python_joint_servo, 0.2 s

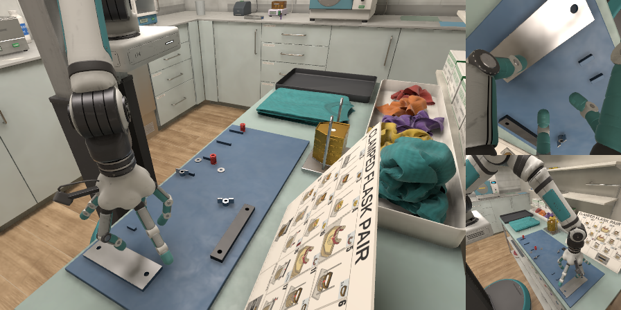R joints 53 54 89 1 37 -134, 411 -464 76, 0 1 -100, 16 99 1, 74, tips 0 -45 147, 113 -36 129, 26 36 146, -26 36 146, -111 -36 131. Torso joints 730. Base. Camera 739 -759 496, -31 78 -54, 94 35 -4
arm.servo_j([0.926, 0.939, 1.559, 0.012, 0.648, -2.344])
arm.gripper.move(0.074)
arm.move_thumb(0.000, -0.045, 0.147)
arm.move_index(0.113, -0.036, 0.129)
arm.move_middle(0.026, 0.036, 0.146)
arm.move_ring(-0.026, 0.036, 0.146)
arm.move_little(-0.111, -0.036, 0.131)
torso.move(0.730)
base.move(0.000, 0.000, 0.000)

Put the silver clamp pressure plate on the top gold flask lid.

arm.servo_j([0.981, 0.978, 1.498, 0.002, 0.663, -2.411])
arm.move_index(0.113, -0.037, 0.129)
arm.move_middle(0.026, 0.037, 0.146)
arm.move_ring(-0.026, 0.037, 0.146)
arm.move_little(-0.113, -0.037, 0.129)
